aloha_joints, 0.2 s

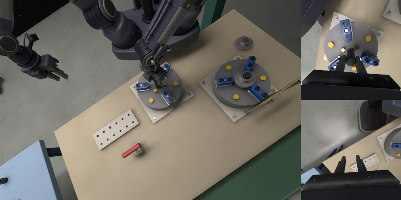R joints 12 -3 -18 111 -20 63 -22, 301 -419 292, 0 1 -100, 1 100 1, 32. L joints -26 45 16 113 -39 44 22, 342 -24 154, -1 0 -100, 76 65 -1, 30. Torso joints 589. Base. Camera 638 22 763, -31 -14 -94, 13 97 -19
[-0.446, 0.782, 0.279, 1.966, -0.688, 0.775, 0.388, 0.27, 0.216, -0.053, -0.315, 1.939, -0.350, 1.098, -0.385, 0.29, 0.589, 0.000, 0.000, 0.000]

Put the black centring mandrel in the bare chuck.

[-0.448, 0.788, 0.274, 1.966, -0.692, 0.769, 0.390, 0.00, 0.216, -0.055, -0.315, 1.941, -0.350, 1.097, -0.386, 0.29, 0.589, 0.000, 0.000, 0.000]
